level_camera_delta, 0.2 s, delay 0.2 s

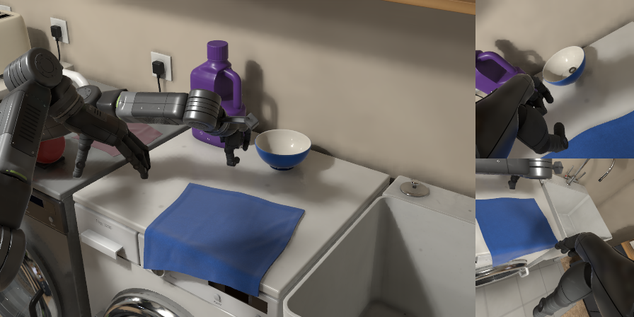R -228 532 913, 0 100 0, 99 0 17, 96, tips 15 -12 123, 21 106 124, 4 106 125, -13 107 122, -28 104 102. L 13 663 1202, 14 98 13, -40 17 -90, 22, tips 17 -21 109, 16 -74 111, 6 -43 74, -9 -40 66, -22 -39 59. Camera 1615, 0 49 87, 100 -1 0

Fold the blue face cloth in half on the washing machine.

R500500500500500500500 L500500500500500500547t499533514i500471513m500499499r500500500l500500500
